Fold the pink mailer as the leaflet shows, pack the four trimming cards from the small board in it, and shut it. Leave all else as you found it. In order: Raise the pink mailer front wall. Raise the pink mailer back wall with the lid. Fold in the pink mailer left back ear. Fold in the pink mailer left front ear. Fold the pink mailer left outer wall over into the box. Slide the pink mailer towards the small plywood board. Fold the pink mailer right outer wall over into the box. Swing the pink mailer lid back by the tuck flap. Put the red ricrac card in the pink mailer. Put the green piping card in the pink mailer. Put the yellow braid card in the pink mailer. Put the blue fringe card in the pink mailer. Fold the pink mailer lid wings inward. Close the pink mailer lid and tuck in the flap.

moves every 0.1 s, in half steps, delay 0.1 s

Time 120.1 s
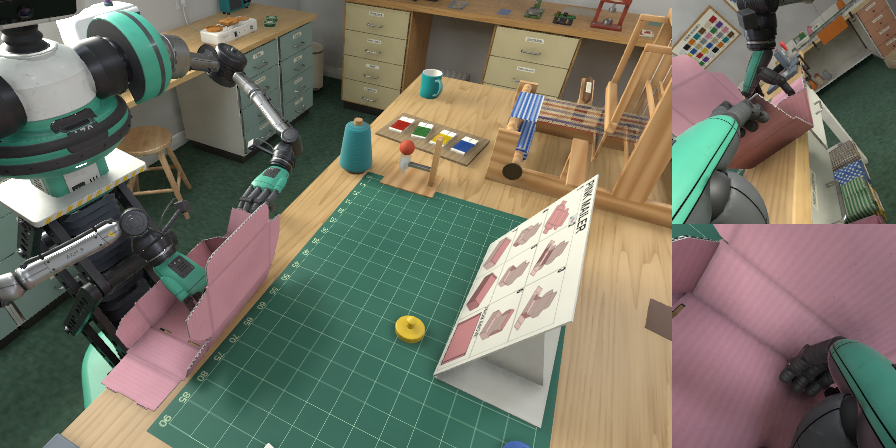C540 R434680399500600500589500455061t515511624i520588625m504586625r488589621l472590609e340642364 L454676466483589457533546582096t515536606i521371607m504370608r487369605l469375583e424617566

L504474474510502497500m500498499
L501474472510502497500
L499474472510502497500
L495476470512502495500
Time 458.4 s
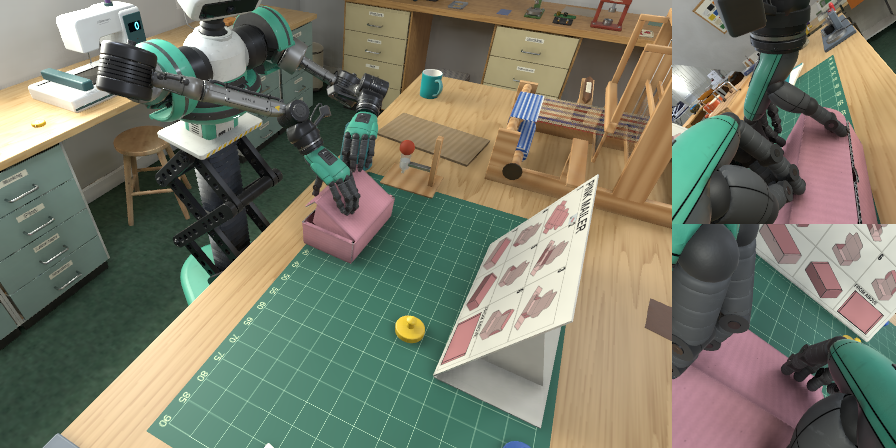C540 R502657463501600499584498446089t514495625i521597626m504599626r488596621l472594607e404579453 L511649486489592463523538590000t515449621i524454624m504450625r488449621l472447609e512646600

Rm500499500r500499500
Ri500497500
hold
hold
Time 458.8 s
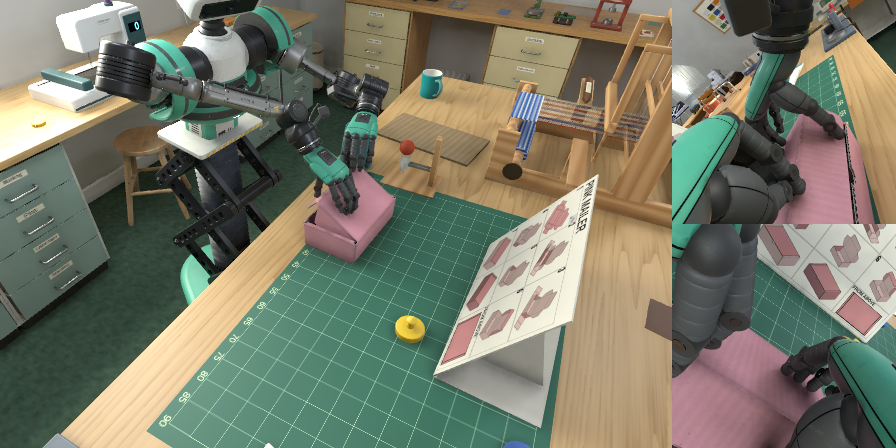C540 R502657463502600499584498446085t514498625i521597626m504598625r488595621l473592608e404579453 L512649486489592463523538590000t515449621i524454624m504450625r488449621l472447609e512646600

Rt501504499
Rt502513499
hold
Rt502510500
Rt501505500i499496501
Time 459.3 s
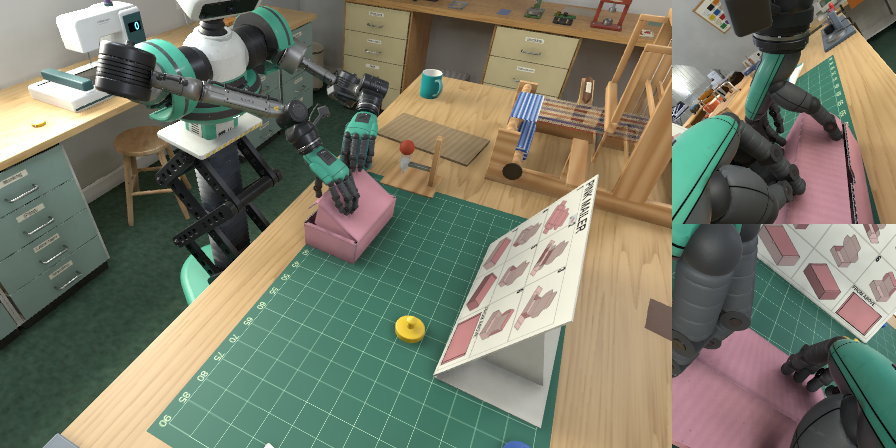C540 R502657463502600499584498446080t516503624i521597626m504599625r488595621l473592608e404579453 L511649486489592463523538590000t515449621i524454624m504450625r488449621l472447609e512646600

Rt500503500
hold
hold
hold
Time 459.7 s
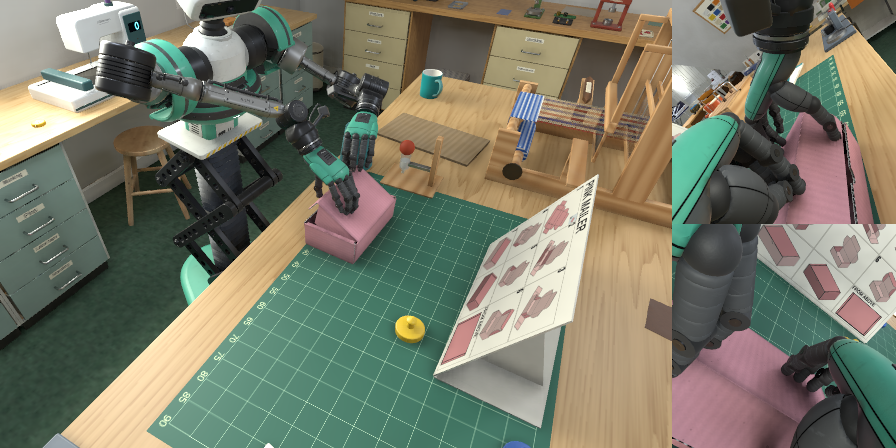C540 R502657463502600499584498446080t515503624i521597626m504599625r488595621l473592608e404579453 L512649486489592463523538590000t515449621i524454624m504450625r488449621l472447609e512646600

Rt502517501l500501500
Rt502518501
Rt502516500
Rt501510500i500495501
Rt501507500i500494501m500499500
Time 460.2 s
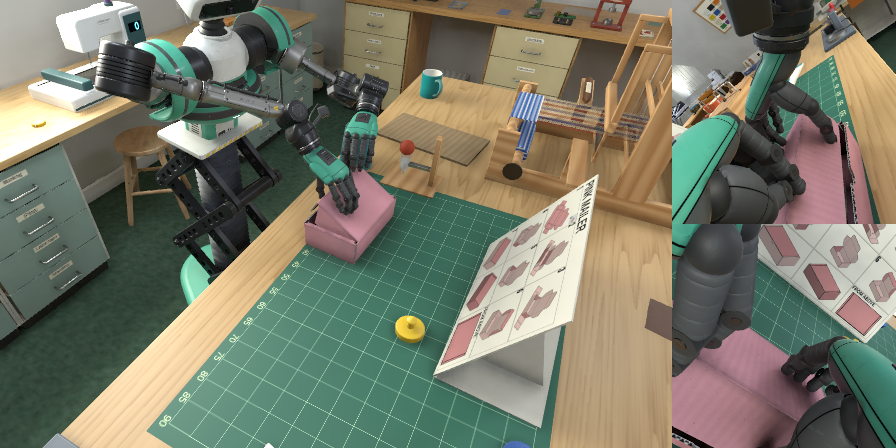C540 R502657463502600499584498446072t516511625i521597626m504599625r488595621l473593608e404579453 L511649486489592463523538590000t515449621i524454624m504450625r488449621l472447609e512646600

hold
Rt500506500
hold
hold
Rt501509499
Rt501510499
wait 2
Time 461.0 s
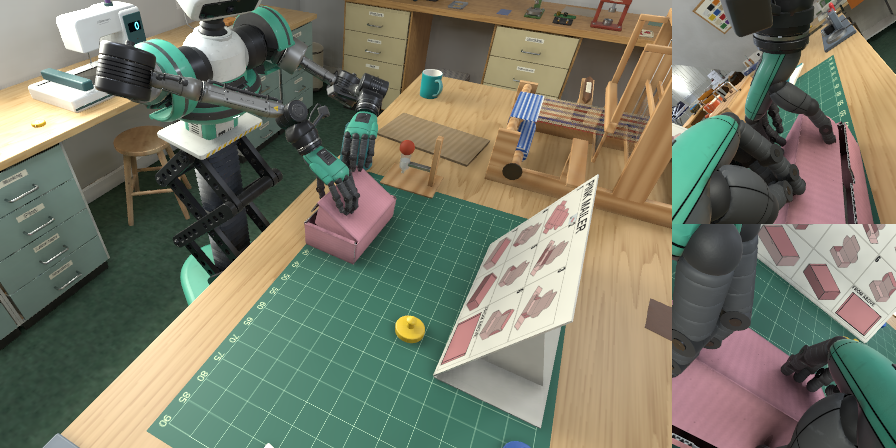C540 R502657463502600499584498446071t516512625i521597626m504599625r488595621l473593608e404579453 L511648486489592463523538590000t515449621i524454624m504450625r488449621l472447609e512646600

Rt501508500
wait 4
R500502500498500500500
R500504500498500498500
R498506500498500496500
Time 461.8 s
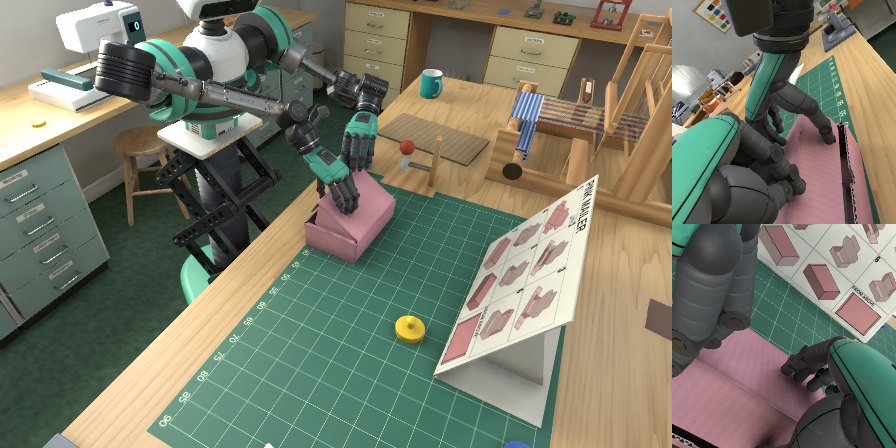C540 R502657463502600498584497446071t517512625i521597626m504599625r488595621l473593608e404579453 L511649486489592463523538590000t515449621i524454624m504450625r488449621l472447609e512646600

R498506500
R498506502498500496500
R498506502498500496500
R498508502
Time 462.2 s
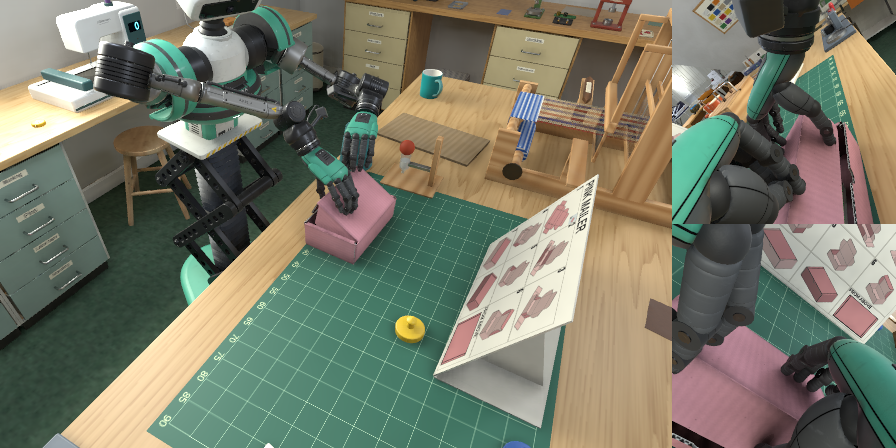C540 R502658463505600497584494447070t517513625i521597626m504598625r488595621l473593608e403580452 L511649486489592463523538590000t515449621i524454624m504450625r488449621l472447609e512646600

R498506500500500498500
hold
R500504500
R500504500500500500500
